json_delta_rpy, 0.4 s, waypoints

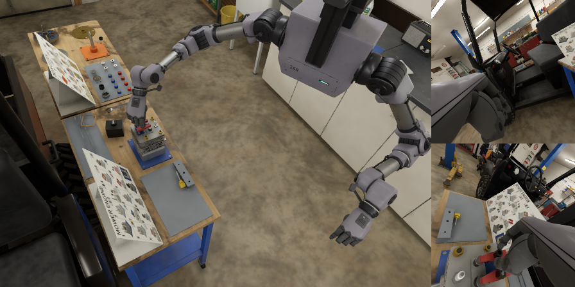R 434 -553 222, 0 0 -100, 89 46 -1, 6, tips 15 31 125, 22 61 126, 5 43 74, -11 40 66, -27 37 59. L 436 359 280, 32 -14 -94, -94 9 -34, 0, tips 21 -44 80, 20 -47 125, 5 -44 74, -11 -40 66, -27 -37 60. Base. Camera 1036 167 1256, -55 -30 -78, -57 81 9

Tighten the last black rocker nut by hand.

{"right": {"position": {"x": -0.7, "y": -0.1, "z": 0.0}, "rotation": {"roll": 0.1, "pitch": 0.1, "yaw": -4.8}, "grip": 0.00, "thumb": {"thumb_x": -0.1, "thumb_y": 7.8, "thumb_z": -1.8}, "index": {"index_x": -1.1, "index_y": -8.1, "index_z": -2.4}, "middle": {"middle_x": 0.0, "middle_y": 0.0, "middle_z": -2.0}, "ring": {"ring_x": 0.0, "ring_y": 0.0, "ring_z": -1.4}, "little": {"little_x": -0.4, "little_y": 0.2, "little_z": -0.7}}, "left": {"position": {"x": -0.1, "y": 0.0, "z": 0.0}, "thumb": {"thumb_x": 0.0, "thumb_y": -0.5, "thumb_z": 0.4}, "index": {"index_x": 0.1, "index_y": 0.1, "index_z": 0.3}, "middle": {"middle_x": 0.0, "middle_y": 0.0, "middle_z": -0.1}, "ring": {"ring_x": 0.0, "ring_y": 0.0, "ring_z": -0.1}, "little": {"little_x": -0.1, "little_y": 0.0, "little_z": -0.1}}, "base": {"forward": 0.2, "left": -0.1, "turn_left": 0.0}}
